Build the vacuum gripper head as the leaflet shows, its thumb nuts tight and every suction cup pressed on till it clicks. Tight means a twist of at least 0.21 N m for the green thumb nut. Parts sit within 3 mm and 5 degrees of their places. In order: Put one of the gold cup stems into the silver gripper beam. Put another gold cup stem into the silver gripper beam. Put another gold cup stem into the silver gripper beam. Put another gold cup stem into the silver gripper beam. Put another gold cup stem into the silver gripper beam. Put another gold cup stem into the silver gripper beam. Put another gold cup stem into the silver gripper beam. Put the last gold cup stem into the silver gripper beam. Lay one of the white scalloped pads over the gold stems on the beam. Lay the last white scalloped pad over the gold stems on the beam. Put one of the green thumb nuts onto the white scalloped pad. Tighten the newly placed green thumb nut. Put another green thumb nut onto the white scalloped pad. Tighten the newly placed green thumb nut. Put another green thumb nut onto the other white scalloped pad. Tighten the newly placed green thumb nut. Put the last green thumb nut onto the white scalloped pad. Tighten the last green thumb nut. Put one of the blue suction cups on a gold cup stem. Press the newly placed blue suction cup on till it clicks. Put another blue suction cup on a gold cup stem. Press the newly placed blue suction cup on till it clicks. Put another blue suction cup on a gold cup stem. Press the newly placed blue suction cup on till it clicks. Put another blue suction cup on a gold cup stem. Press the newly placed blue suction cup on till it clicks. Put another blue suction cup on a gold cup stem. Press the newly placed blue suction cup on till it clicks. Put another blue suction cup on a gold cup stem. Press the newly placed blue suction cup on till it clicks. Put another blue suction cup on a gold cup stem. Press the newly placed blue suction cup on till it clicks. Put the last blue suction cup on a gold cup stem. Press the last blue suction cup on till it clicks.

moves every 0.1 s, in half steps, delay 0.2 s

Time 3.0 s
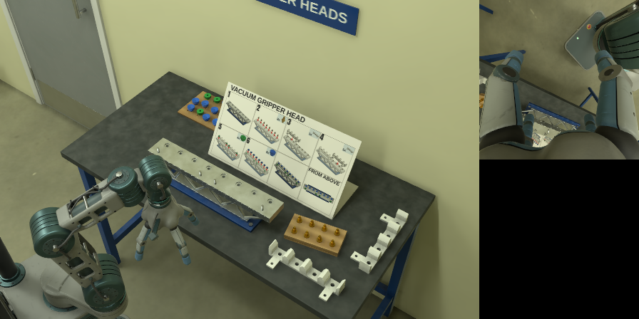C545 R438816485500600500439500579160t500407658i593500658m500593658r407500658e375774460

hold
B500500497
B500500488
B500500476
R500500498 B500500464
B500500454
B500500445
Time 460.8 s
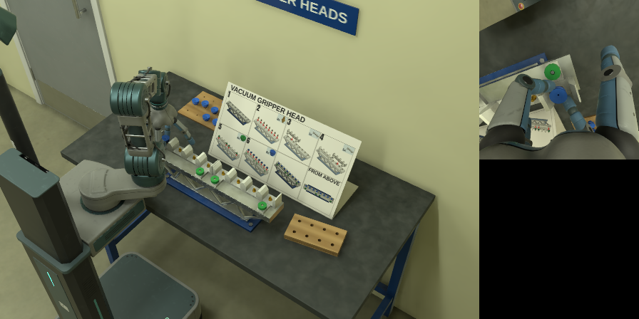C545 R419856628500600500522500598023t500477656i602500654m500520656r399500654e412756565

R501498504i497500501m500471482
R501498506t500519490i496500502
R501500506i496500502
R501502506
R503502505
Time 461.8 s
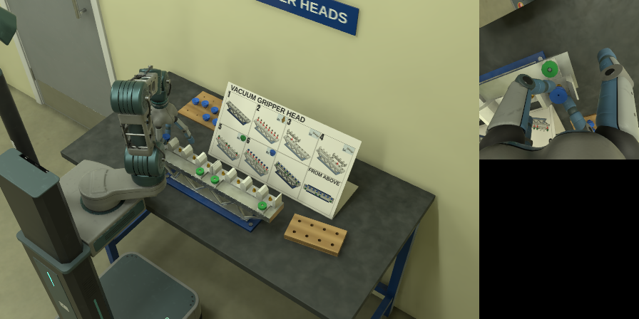C545 R420855629500600500522500598022t500478655i597500656m500519655r402500656e412756566

R500502500
R500504500
R500506500
R500508500
R500508500
R500508498
R500508498
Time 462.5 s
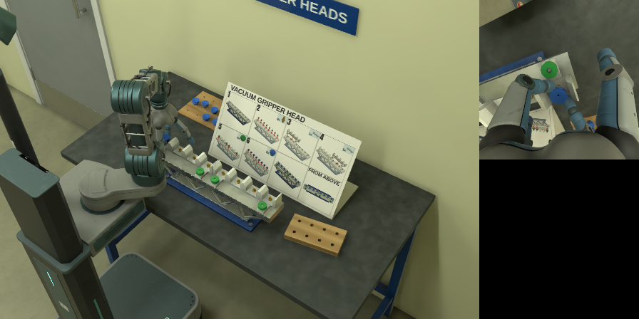C545 R420856630500600500522500598022t500478655i597500656m500519655r402500656e412756567

R500508500
R500508500
Rt500518491m500470481
hold
hold
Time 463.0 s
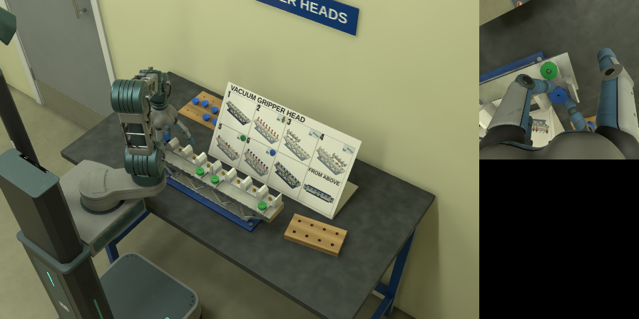C545 R420857630500600500522500598022t500478655i597500656m500519655r402500656e412756567

R500508500
hold
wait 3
R500510498
hold
R500510500
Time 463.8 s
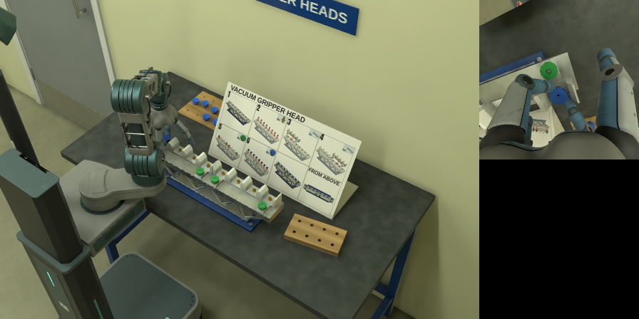C545 R420857630500600500522500598022t500478655i597500656m500519655r402500656e412756568

hold
hold
hold
R500506498
R500508498
hold
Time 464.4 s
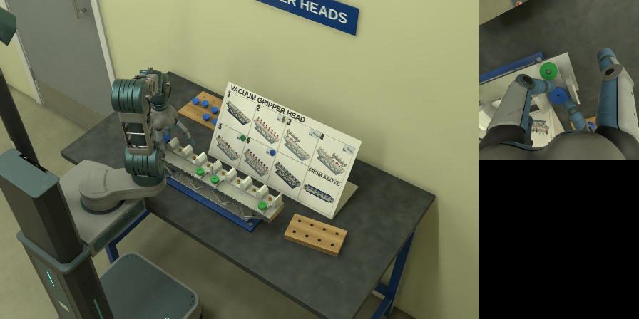C545 R420858630500600500522500598022t500478655i597500656m500519655r402500656e412756568

hold
hold
hold
R500510500
hold
hold
hold
R500510498
R500512498
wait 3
R500508498
R500506498
R500504498
R500502498
R500500498
R500498500
R500496500
R500494500
hold
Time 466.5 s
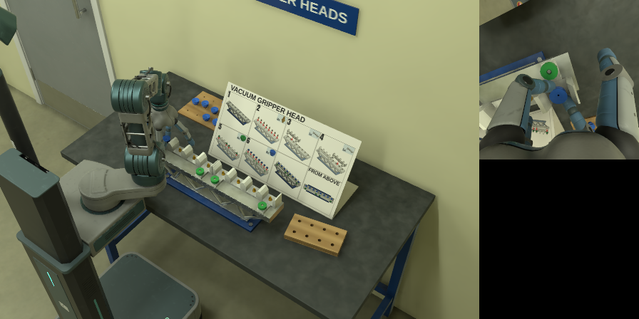C545 R420858629500600500522500598022t500478655i597500656m500519655r402500656e412756568

hold
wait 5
R500494500
R500492500
hold
hold
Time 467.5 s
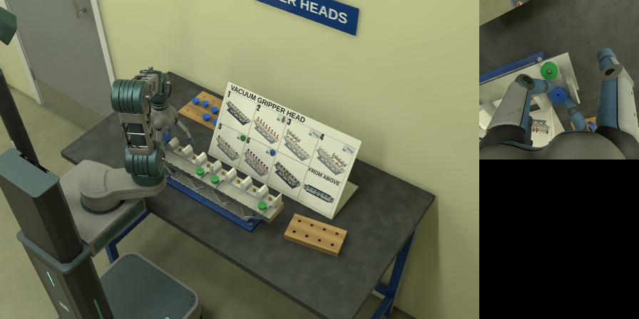C545 R420858629500600500522500598023t500478655i597500656m500519656r402500656e412756567

hold
R498494500
R498492500
hold
hold
hold
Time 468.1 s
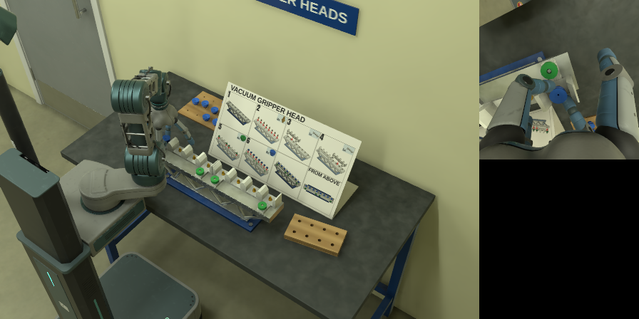C545 R420857629500600500522500598022t500478655i597500656m500519656r402500656e412756567

hold
hold
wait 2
R500504498
hold
R500504498
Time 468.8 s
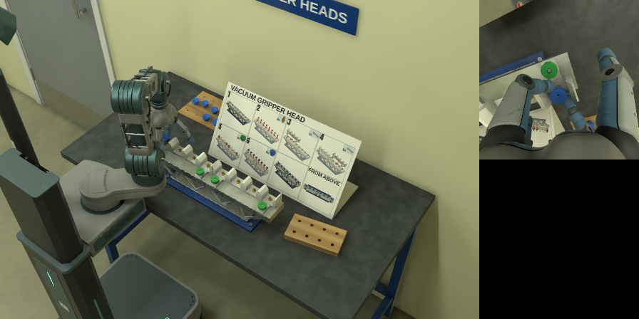C545 R420856629500600500522500598022t500478655i597500656m500519655r402500656e412756567

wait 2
R500506498
R500508498
R500510500
R500512500
R500512498
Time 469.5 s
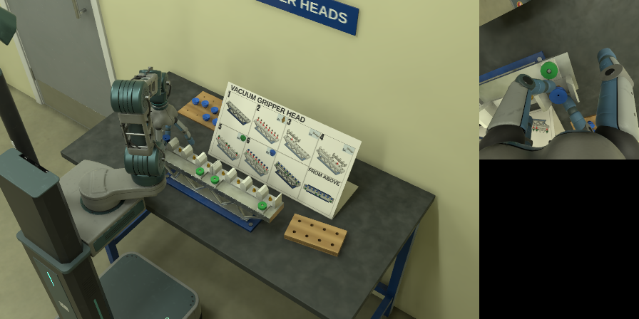C545 R420857629500600500522500598022t500478655i597500656m500519655r402500656e412756567

R500514498
R502514498
R502512498
hold
hold
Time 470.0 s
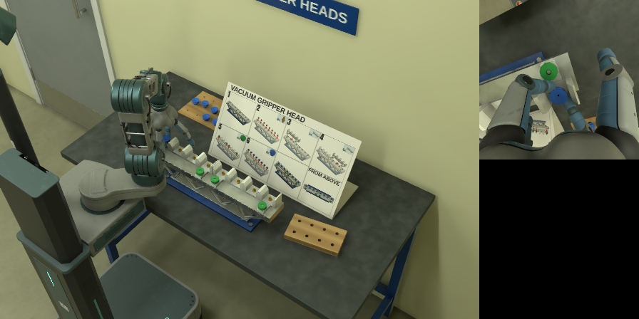C545 R420858629500600500522500598022t500478655i597500656m500519655r402500656e412756568

hold
R500508500
R500504500t500514494m500477486
R500502498t500505498m500492496
R500502498t500499500m500501500
R500500498t500498500m500502500
R500496498t500498500
R500492500
R500488500
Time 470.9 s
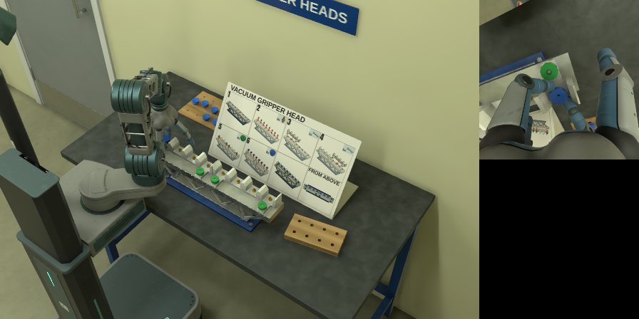C545 R420858629500600500522500598026t500476655i597500656m500522656r402500656e412756567

R500482500
R500478500
R500478500m500498499
R500480500t500501502i527500482m500503501r474500482
R500484500m500504502
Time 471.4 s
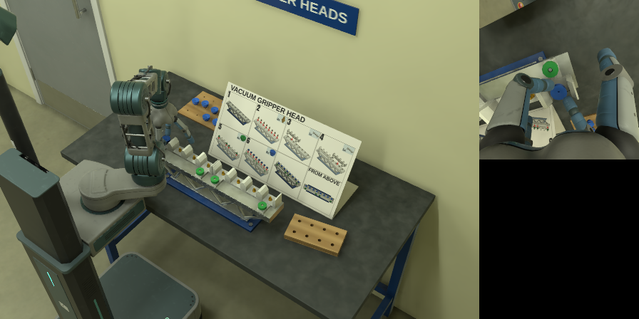C545 R420854629500600500522500598029t500475656i597500656m500523656r402500656e412756565

R500490500t500501502
Rt500504500
Rt500504498i502500498m500495498r497500498
Rt500511494i497500502m500482492r501500501
Rt500504500i500500499m500496500r499500500
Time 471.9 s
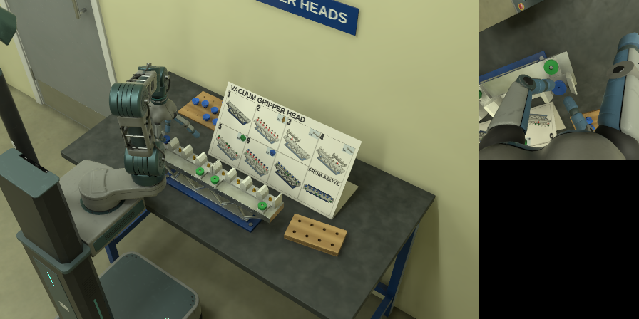C545 R420851629500600500522500598030t500477658i623500639m500526657r378500639e411757564

Rt500500502i501500499m500500502
R500502500t500498503m500503504
Rt500502501m500499502
Rt500504501m500497501
Rt500504500m500496500
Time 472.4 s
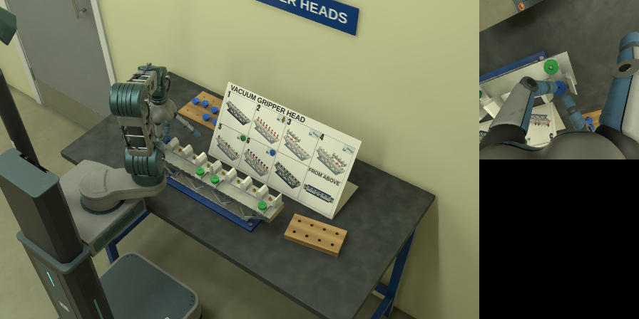C545 R420851629500600500522500598018t500482657i624500638m500519657r376500638e411757564

Rt500505500m500495500
Rt500505500m500495500
Rt500505500m500495500
Rt500505500m500495500
Rt500505500m500495500
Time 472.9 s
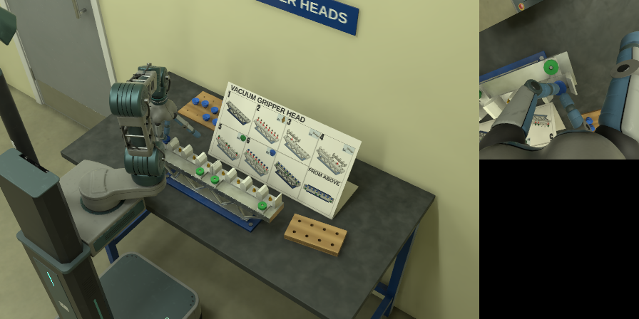C545 R420851629500600500522500598006t500488658i624500638m500514657r376500638e411757564

Rm500495500
Rt500506497i499500501m500491496r501500501
R500502500t500515491i495500505m500478486r504500503
Rt500520487i493500506m500471479r506500506
Rt500523484i493500506m500465473r507500506
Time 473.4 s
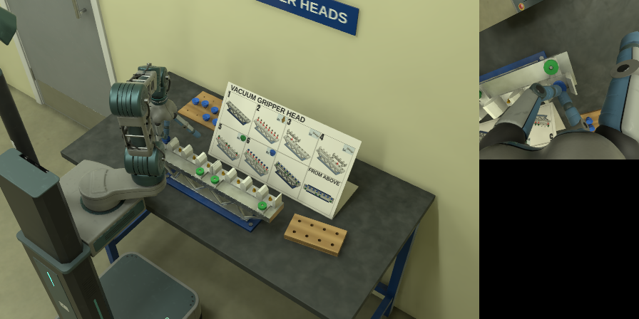C545 R420851629500600500522500598000t500493658i624500638m500509658r376500638e411757564

Ri493500505r507500505
Ri493500505r507500505
Ri493500505r507500505
Ri493500505r507500505
Ri493500505r507500505
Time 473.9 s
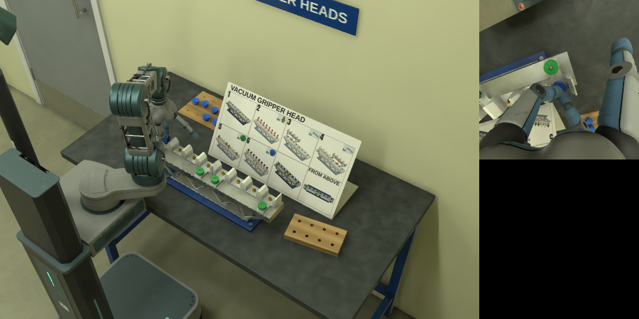C545 R420851629500600500522500598000t500495657i614500646m500507657r385500646e411757564

Ri493500504r507500504
Ri494500503r507500504
R500502500
R500506500i495500502r505500503
R500510500i495500502r504500502
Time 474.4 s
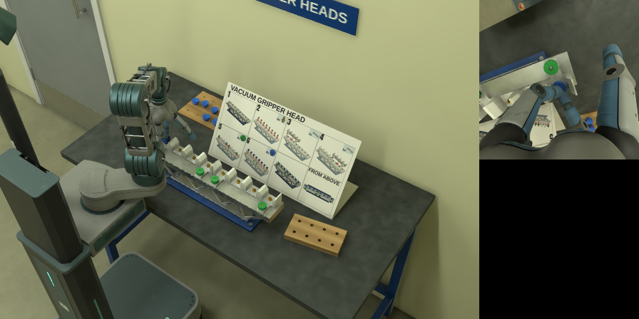C545 R420851629500600500522500598000t500495657i604500653m500507657r395500652e411757564

R500510500i495500502
R498508498
R498512498r502500501
hold
R500512498
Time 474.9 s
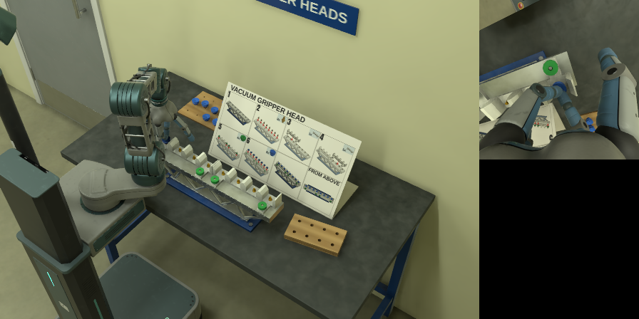C545 R420852629500600501522499598000t500495657i598500655m500507657r401500655e411756564

Rr501500500
hold
hold
R500516498
R500518498
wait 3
R500522498
R500524498
hold
hold
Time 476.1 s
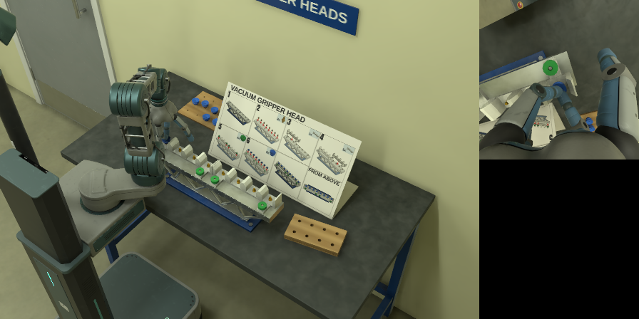C545 R420853629500600501522499598000t500495657i597500655m500507657r403500656e411757564

hold
R500526498
R500530498
R500532498
R500534498
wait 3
R500526498
R498516498
R498508498
R498500498t500522485i501500500m500467475
R500498498t500512491i507500497m500478484r493500497
